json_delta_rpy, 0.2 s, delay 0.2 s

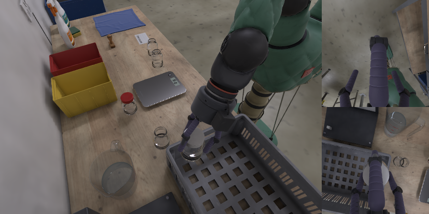R 317 -758 1107, 12 -44 -89, -72 -65 23, 68. L 555 -105 1168, 0 0 -100, 0 -100 0, 102. Camera 489 -896 1520, -59 22 -78, 42 91 -6

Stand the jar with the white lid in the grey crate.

{"right": {"position": {"x": 10.6, "y": 9.3, "z": -40.7}, "grip": 0.41}}
